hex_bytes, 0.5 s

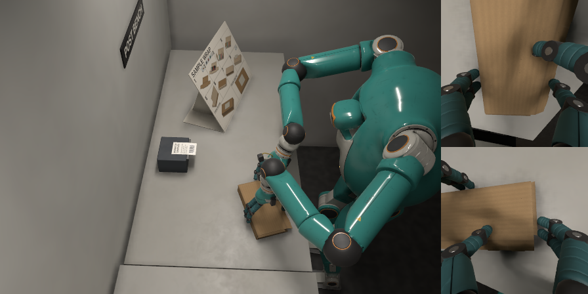R 168 1102 806, -36 90 -24, -27 15 95, 76, tips 0 -47 146, 12 46 147, -12 47 146. L 168 1111 699, 1 100 0, 96 -1 29, 117, tips 0 68 145, 12 -66 147, -12 -66 147. Base. Camera 1141, 1 74 67, 100 -1 0

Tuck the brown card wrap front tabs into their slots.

7FB7CD80D80080080066B8008008008008008008007EE7FD7FE7C38188A58018023B38007B980C80082780980082F808800800800
